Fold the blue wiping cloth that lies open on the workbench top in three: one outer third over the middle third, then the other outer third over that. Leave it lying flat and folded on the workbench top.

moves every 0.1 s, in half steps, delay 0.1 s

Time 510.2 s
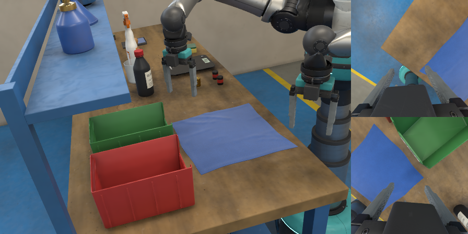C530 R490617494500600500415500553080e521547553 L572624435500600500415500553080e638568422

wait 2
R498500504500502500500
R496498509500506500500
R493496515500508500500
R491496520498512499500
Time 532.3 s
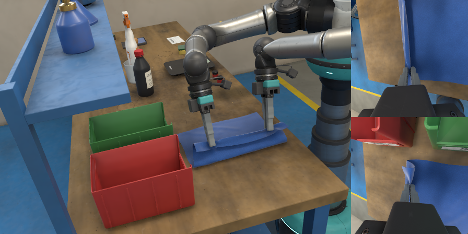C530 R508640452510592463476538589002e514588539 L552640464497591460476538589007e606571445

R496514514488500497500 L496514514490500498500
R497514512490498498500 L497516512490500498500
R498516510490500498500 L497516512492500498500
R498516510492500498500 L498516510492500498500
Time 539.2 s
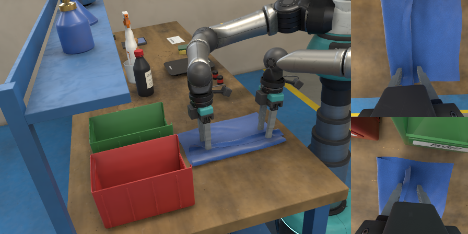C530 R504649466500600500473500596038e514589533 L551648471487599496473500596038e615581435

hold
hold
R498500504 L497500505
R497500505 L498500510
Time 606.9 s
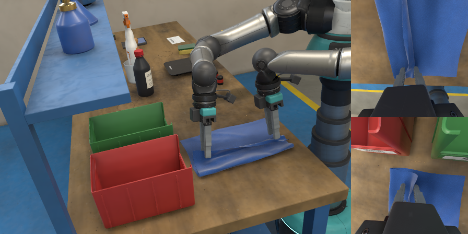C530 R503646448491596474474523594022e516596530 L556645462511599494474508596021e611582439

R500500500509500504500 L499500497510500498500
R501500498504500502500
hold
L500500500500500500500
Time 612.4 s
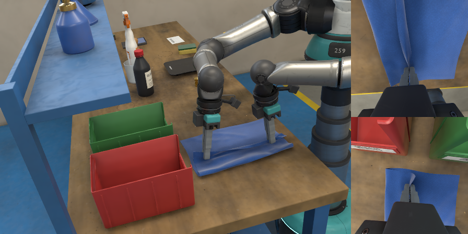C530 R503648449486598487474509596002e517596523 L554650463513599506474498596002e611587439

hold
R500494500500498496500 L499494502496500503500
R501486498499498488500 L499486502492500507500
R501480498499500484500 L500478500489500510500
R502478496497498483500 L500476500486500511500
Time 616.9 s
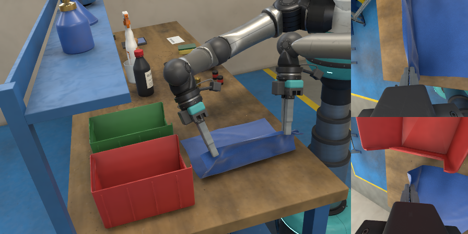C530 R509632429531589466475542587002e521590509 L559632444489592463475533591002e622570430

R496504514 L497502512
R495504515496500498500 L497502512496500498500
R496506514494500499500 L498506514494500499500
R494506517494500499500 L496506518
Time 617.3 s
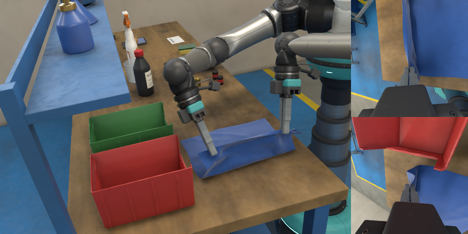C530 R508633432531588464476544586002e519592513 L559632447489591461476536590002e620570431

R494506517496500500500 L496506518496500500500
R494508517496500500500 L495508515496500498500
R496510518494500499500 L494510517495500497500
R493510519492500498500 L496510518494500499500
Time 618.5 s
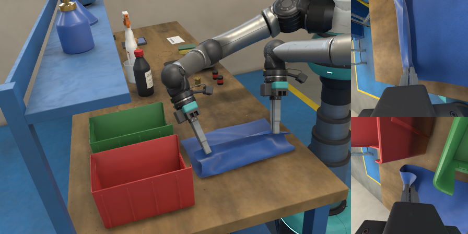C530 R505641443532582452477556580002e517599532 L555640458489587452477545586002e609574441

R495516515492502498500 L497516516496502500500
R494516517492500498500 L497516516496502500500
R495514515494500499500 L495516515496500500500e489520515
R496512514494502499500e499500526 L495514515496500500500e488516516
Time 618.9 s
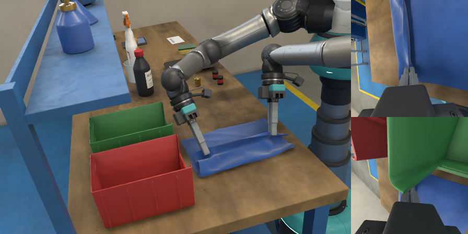C530 R504644447532579447478560577002e517601537 L555644462489585449477547585002e606576444

R498512514494502499500 L498512514496502500500
R496506514494500499500 L497510516
R497508512494500499500 L498510514497500501500
R495506511494500499500 L496508514497500501500
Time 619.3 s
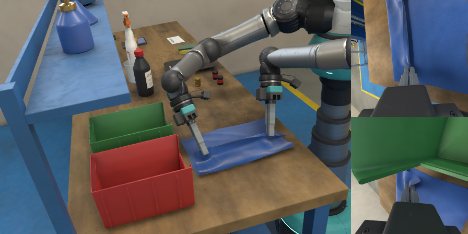C530 R503647450532576444479564574002e517601542 L554647465488584447477550584002e603579447

R497506512495500497500 L497506512497502501500
R498504510496500498500 L498504510
L499502506
hold
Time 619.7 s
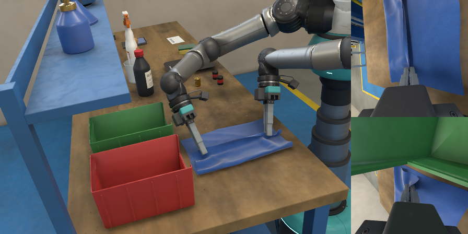C530 R503648452533574441480567572002e518602545 L553648468487583446478551583002e602579450

L500500500
hold
R500498500
R500492496502500501500 L502492496502500501500
R501482494506500501500 L503482493504498500500
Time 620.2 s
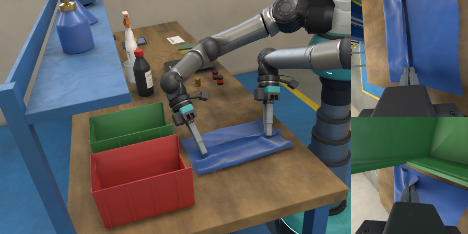C530 R503647452532574441480566572002e518602546 L553648468487583446478551583002e601580450

R502476490508500502500 L503474488507498499500
R503472488510498502500 L504472486510498498500
R505472485511498501500 L506472483512498497500
R505472480513500501500 L506472478512496499500
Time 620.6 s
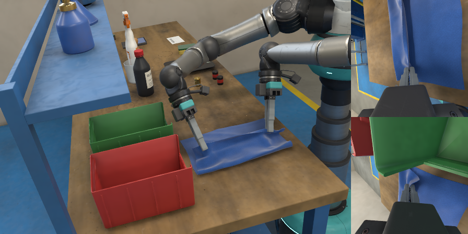C530 R503642450532578446478561576002e517600542 L554643465488586451477546586002e604577446

R506472477513500501500 L507472475512496499500
R507470475513498501500 L508472473514498498500
R507472470512498503500 L511476467514498498500
R509476467514500504500 L510480465514498498500
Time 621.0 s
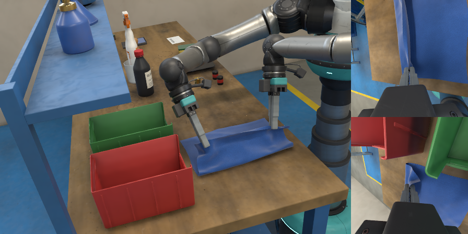C530 R505636445532583454477554581002e516597533 L555637460490591460476537590002e610574440

R510482465513500501500 L510486465512498499500
R510490465511498501500 L511490463509498500500
R509496467510498502500 L511496463509500500500
R508498468508500502500 L510500465508500502500
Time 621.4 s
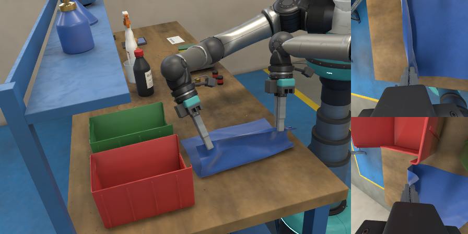C530 R506633438531586461476547585002e517594521 L557634453491594466475531592002e617572434

R507498470506500501500 L510502469505500503500
R506500474506500501500 L507500475504500502500
R503500484 L505500485
hold
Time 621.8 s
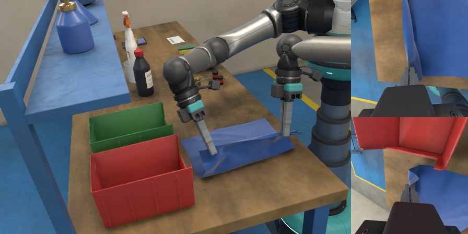C530 R508632431531589466476542587002e520592512 L559634445490595471474526593002e623573429

hold
hold
hold
R497502505498500499500 L499500506498500499500
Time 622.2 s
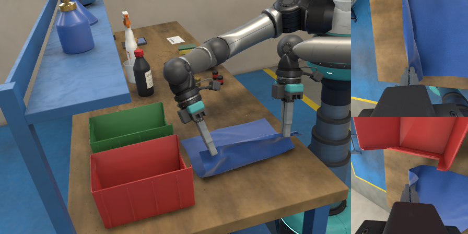C530 R508632431531589466476542587002e520591511 L559634445490595471474526593002e623573429

R496504514494500499500 L497502512496500498500
R496506518492500498500 L495504515494500499500
R495506520492500498500 L495506515492500498500
R495508520492500498500 L496508518492500498500
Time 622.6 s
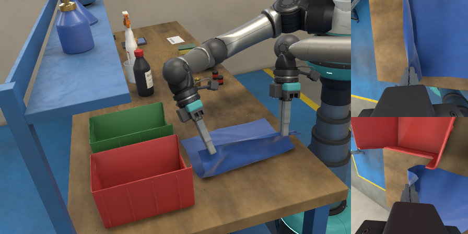C530 R508633434531587462476546585002e519593515 L558635448491594468475529592002e621573430

R494510523490500498500 L495508520492500498500
R494512523490500498500 L494510522492502498500
R492512523489502499500 L494510522491502500500
R492516523489502499500 L494514522491500500500
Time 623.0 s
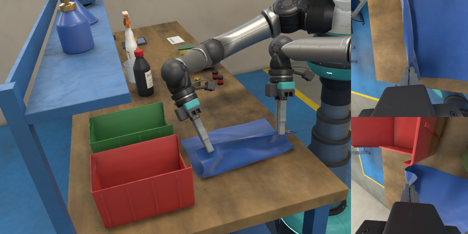C530 R506636439532584456477552582002e517596523 L557637452491592462476535590002e616573434

R494518523489502499500 L494516523489500499500
R494520523489502499500 L494518522489500499500
R494520522487502499500 L494518522491502500500e477518520
R495522520487500499500 L495520520493502501500
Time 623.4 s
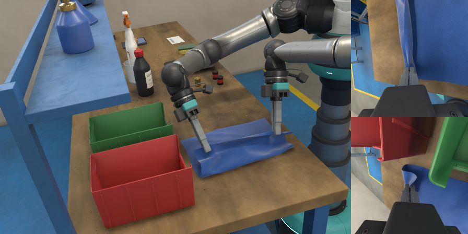C530 R505640444531580448478559578002e517599533 L556640457491589455476542587002e611574439

R493522519489500499500 L495520520493500501500
R494520517490502498500 L496520518491500500500
R494518517490502498500 L495518515492502498500
R494518517491502500500 L496518514494502499500
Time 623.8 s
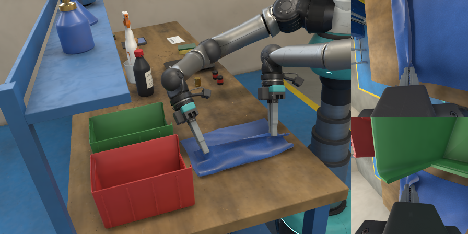C530 R504643447532575443479565573002e518601541 L555644460491586450476546585002e607578443

R495514515491502500500 L497518512496502500500
R497512512492500498500 L497516512496500500500
R496512509494500499500 L498514510496500500500
R497508505
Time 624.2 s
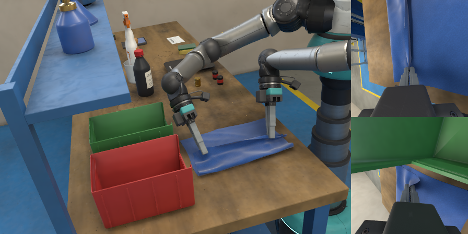C530 R503647451532571437480570569002e518603546 L554648463490584447477550583002e604580447

R499502502498500499500
hold
hold
hold
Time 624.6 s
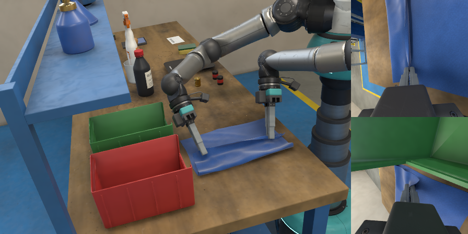C530 R503648451532570436481571568002e519603547 L554648464490584446477551583002e603580448

R500500500 L500498500504500502516
L500496500505500503500
L499494502508500502500
L498496504510500502500
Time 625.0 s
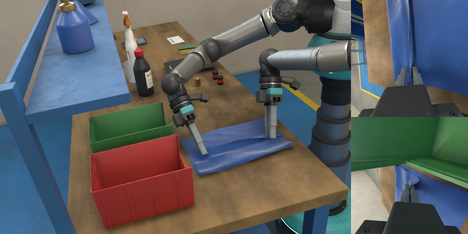C530 R503648451532570436481571568002e519603547 L554648464489585448477549584018e604580447

L497496501
hold
hold
hold
hold
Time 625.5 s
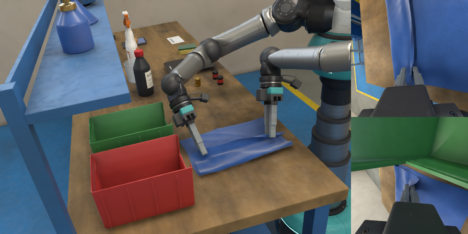C530 R502648451532570436481571568002e519603547 L554647464488587451476545586018e605579445

L498492499509502504500
L496484500516502508500
L496478498522502510500
L495474502524502511500
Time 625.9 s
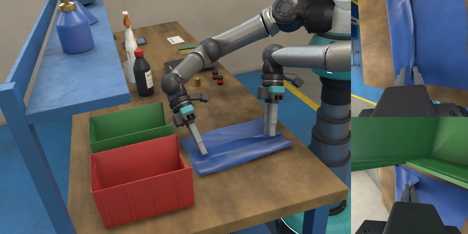C530 R503648451532570436481571568002e519603547 L553645464485590458476537589018e608579442

L496474500524502511500
L497480501520500509500
L499490502511500505500
hold
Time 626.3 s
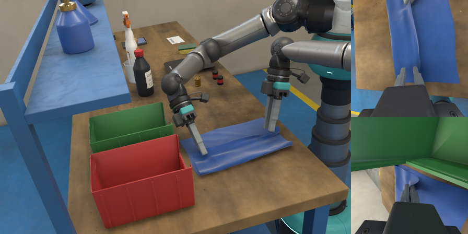C530 R503648451532570436481570568002e519603547 L552640464478594473474521594018e615578435

hold
hold
hold
L487500494505500504482
L476498491511500510500
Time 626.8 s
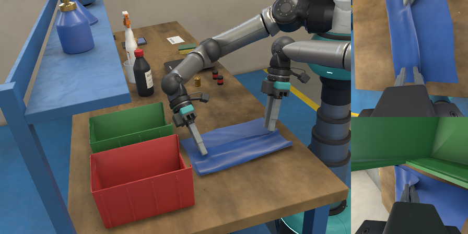C530 R503648451532570436481570568002e519603547 L552640464477594473474521594018e615578435

L467498487514500513500
L460498486515502516500
L455498483515502516500
L450498484517502517500
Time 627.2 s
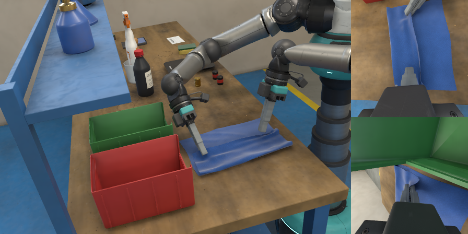C530 R503648451532570436481571568002e519603547 L547640462471594481473511596000e618580432

L447500482517500517500
L446500479516500518500
L444498478515500520500
L442500477513498519500
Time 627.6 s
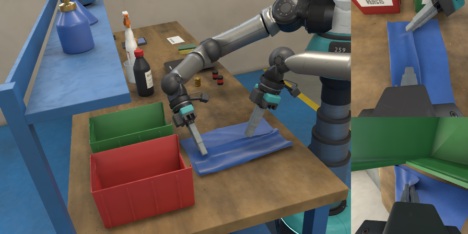C530 R503648451532570436481570568002e519603547 L534639458458591494474495596000e620584432

L443504480512498517500
L444506483510498516500
L449510483510498516500
L453510483508498515500
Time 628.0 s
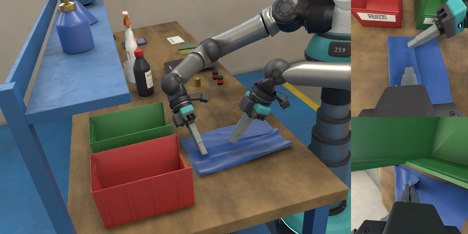C530 R502648451532570436481570568002e519603547 L522640453447585501474482595000e619589434

L458510485508498512500
L466508488507498510500
L480504495
hold
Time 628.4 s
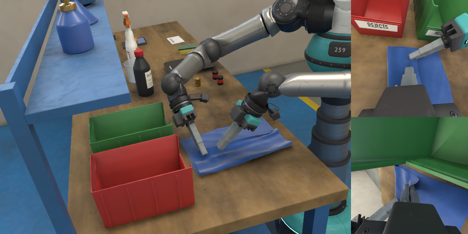C530 R502648451532570436481570568002e519603547 L513642450440580506475474593000e616593437

L500500500
hold
L502500501
R500498500 L512498508496502494500
R502494501 L520496514492502488500
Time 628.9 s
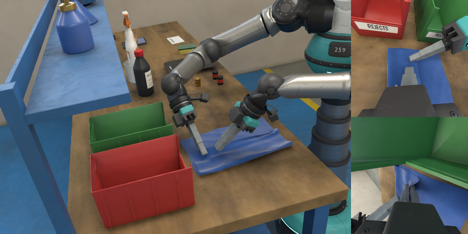C530 R502648451532570436481570568002e519603547 L512642450439579506475474593000e616593437

R500492500 L524494520492502485500
R500494500 L522494519492502488500
L515496511495502491500
R500498500
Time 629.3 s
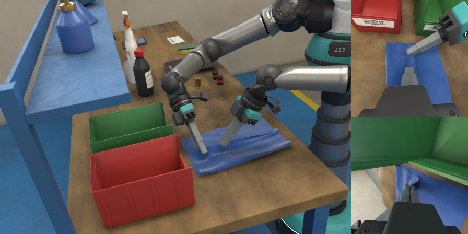C530 R503647451532570436481570568002e519603547 L517641454447585502474481595000e615589437

hold
hold
hold
R497498507504502502515 L512500512500500496521
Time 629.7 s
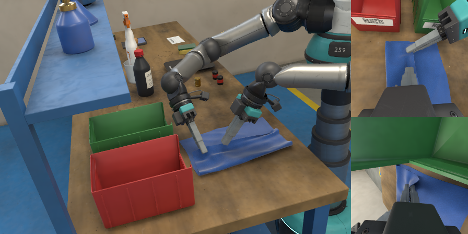C530 R503646451532570436481570568002e519603547 L518641454448586502474483595000e614588437

R495496515506504505510 L524498524500500491500e501500498
R497492521510504507500 L535496534498502486500
R499492522515502507500e492476512 L540496538497502483500
R496486518515502509500 L541496541498502481500
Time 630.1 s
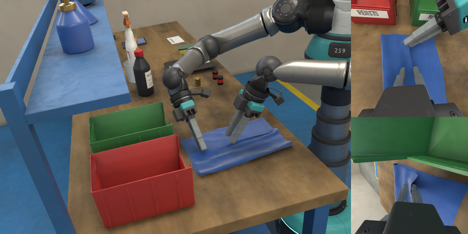C530 R502645455528575440480566573012e518601549 L523641460455589501474486595021e614588437

R498486519517504510500 L541498541499502482500
R500486515516502508500 L536496537499502484500
R499490511513502506500 L531498528498502486500
R500494504507502503500 L519500516
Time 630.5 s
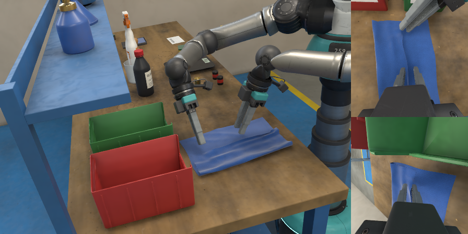C530 R502642458522583449477555580012e517596550 L531640468466594500474490596021e613585438

L506500505
hold
hold
R499496511507500503509 L504502511501500498500
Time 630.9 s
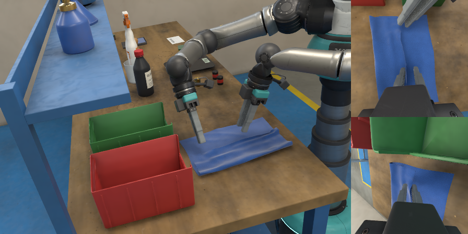C530 R502642458521585451477553582012e516596550 L533640469468595500474491596021e612584438

R499494522516500508500 L510504522501500494500
R497494530523502508500 L516508532500500491500
R498496532524502509500 L517510534498500490500
R499498535528502511500 L519510540499502488500
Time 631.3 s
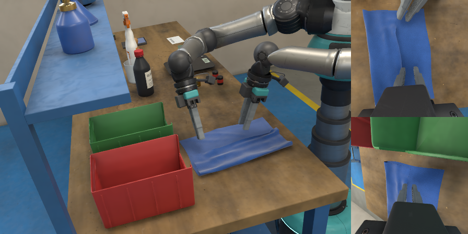C530 R501641462517590459476544587012e516594549 L535641473472596500473492596021e611584439

R499500539530500512500 L521508541499502488500
R498500539528500511500 L520510542497500488500
R498502539527502513500 L520510542497500488500
R498508537526500510500 L519510540499500488500
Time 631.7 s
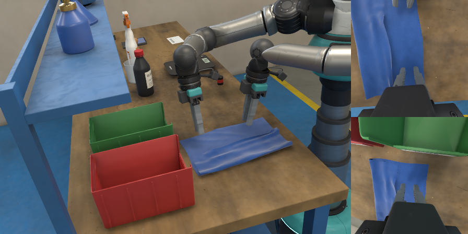C530 R501641471508598481474520594021e515592547 L540643483481598498473497596021e607584444

R498516532524500509500 L519508535501500489500
R497520525521500507500 L514506531501500489500
R497518521515500507500 L512504526500500491500
R499512513509500504500 L506504516
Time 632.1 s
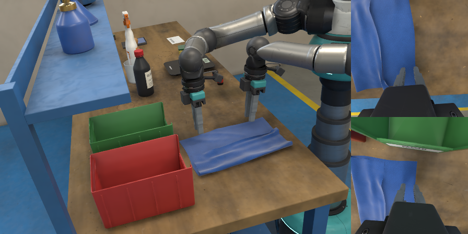C530 R501644478501600498473503596021e515593545 L543645490489599498473499596021e603584448

L502502505
L500500500
hold
R500502500 L500500500
R501510498 L501508498
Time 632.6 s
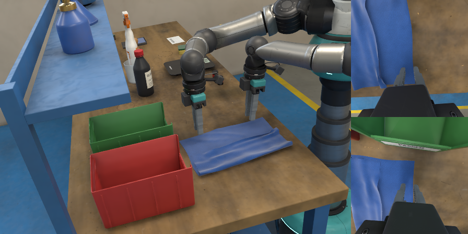C530 R500645479500600500473500596021e515593544 L544645492490599498473499596021e602584450

R504518497 L503516499497502501500
R504520497 L503518499
R501520498 L503516499
R500512500 L501512498
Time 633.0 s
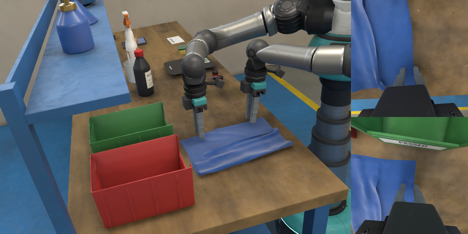C530 R501649478500600500473500596021e515594544 L544648491490599497474500597021e602585450

hold
R500500500
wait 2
R500502500 L500502500
R500506500 L500504500
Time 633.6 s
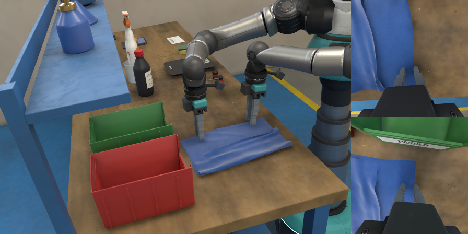C530 R501650478500600500473500596021e515595544 L544649491490599497474500597021e602586450

R500508500 L500506500
R500506500 L500506500
R500508500 L500506500
L500506500
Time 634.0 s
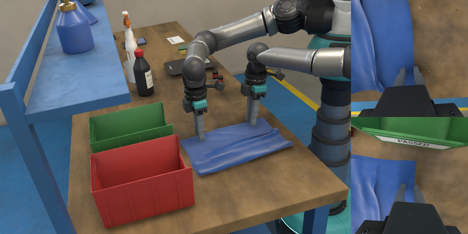C530 R501650478500600500473500596021e515595544 L545650491490599497474500597021e602586450

hold
L500506500
hold
hold
R500508500501500498494 L500506500500500500494
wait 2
R500506500
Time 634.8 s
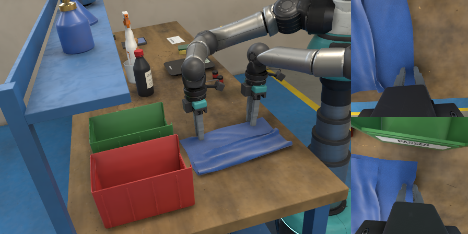C530 R501650478500600500473500596015e515595544 L545650491489599497474500597021e603586450

hold
hold
R500508500500500500504
hold
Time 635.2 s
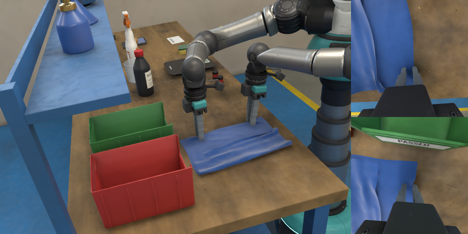C530 R501650478500600500473500596015e515595544 L544650491489599497474500597015e603587450

hold
R499506502500500500496
L501506498499500497504
hold
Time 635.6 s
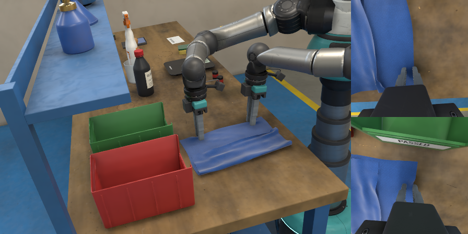C530 R501650478500600500473500596015e515595544 L544650491489599497474500597015e603587450

hold
L500506500500500500496
hold
R500506500501500498504
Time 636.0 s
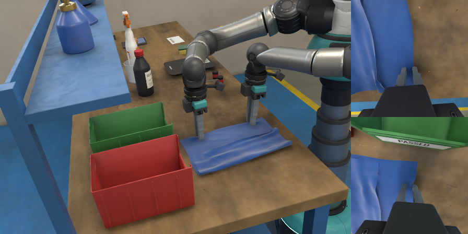C530 R501650478500600500473500596015e515595544 L544650491490599497474500597015e602586450

hold
hold
R499508502500500500490 L499506497498500499496
R499508502500500500490
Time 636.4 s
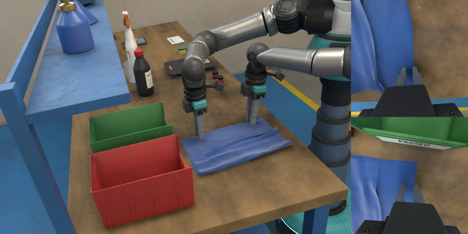C530 R501650478500600500473500596019e515595544 L544650491490599497474500597012e602586450

L501506498500500500497
hold
L501506498500500500503
R499506502
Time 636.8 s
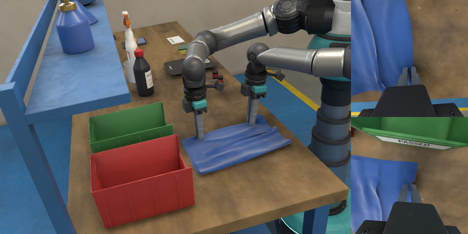C530 R501650478500600500473500596009e515595544 L544650491489599497474500597008e602586450

hold
R500506500500502500505
hold
hold
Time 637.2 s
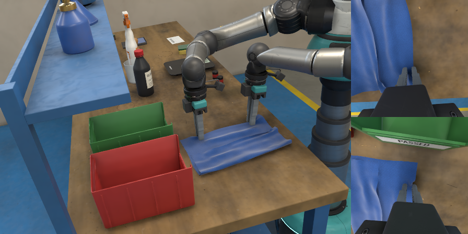C530 R501650478500600499474501596014e515595544 L544650491489599497474500597011e603586450

R499506502502500501497
hold
hold
L500506500499500497495
